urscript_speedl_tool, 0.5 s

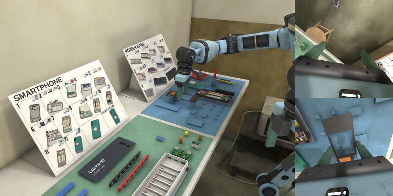R 177 539 1064, 0 100 0, -49 0 -87, 72. L 317 377 416, 0 100 0, 8 0 -100, 110. Base. Camera 1418, 0 46 89, 100 0 0

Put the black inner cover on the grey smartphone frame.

speedl(in_tool([0.099, -0.116, 0.001, 0.01, 0.00, 0.02]), a=5) # right
rq_move(97) # right
speedl(in_tool([0.000, 0.000, 0.000, 0.00, 0.00, 0.00]), a=5) # left
rq_move(0) # left
set_base([0.000, 0.000, 0.000])
